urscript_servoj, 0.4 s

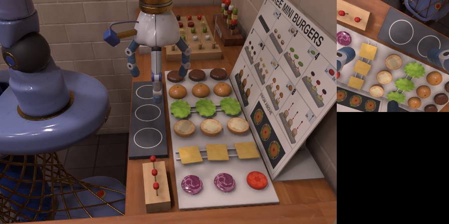R joints 19 4 1 105 0 72 -114, 417 -117 1103, -1 0 -100, -10 100 0, 103, tips 0 -63 147, 50 29 147, -50 29 147. Torso joints 530. Base. Camera 494 -612 1435, -9 76 -65, 99 10 -2
servoj([0.3355, 0.0684, 0.0202, 1.8297, -0.0022, 1.2511, -1.9854])
rq_move(69)
set_thumb([0.000, -0.063, 0.147])
set_index([0.050, 0.029, 0.147])
set_middle([-0.050, 0.029, 0.147])
set_torso([0.530])
set_base([0.000, 0.000, 0.0000])

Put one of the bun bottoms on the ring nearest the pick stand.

servoj([0.2828, 0.1884, 0.0598, 1.8973, -0.0138, 1.0512, -1.9456])
rq_move(123)
set_thumb([0.000, -0.050, 0.147])
set_index([0.035, 0.020, 0.147])
set_middle([-0.035, 0.020, 0.147])
